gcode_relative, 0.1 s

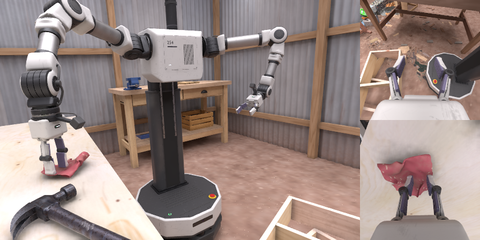R 497 -635 806, 0 0 -100, 73 -68 0, 32. L 340 253 807, 15 -89 -43, -99 -17 0, 70. Camera 1146 -615 1035, -84 49 -22, 51 86 -6

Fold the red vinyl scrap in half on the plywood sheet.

T1 G91 G1 X-0.1 Y0.1 Z-2.0
